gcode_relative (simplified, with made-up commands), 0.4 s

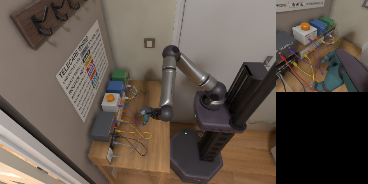R 493 168 1030, 41 14 -90, 32 -95 0, 39, tips 15 9 125, 15 83 126, 6 44 74, -10 40 66, -21 39 59. Base. Camera 394 685 1845, 14 -67 -73, -99 -13 -6

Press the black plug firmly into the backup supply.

G91 G1 X71.9 Y46.7 Z-1.5 A0.5 B-2.0 C-11.9 S18.2
M100 (thumb) 0.1 12.6 0.1
M100 (index) 0.0 -12.3 0.1
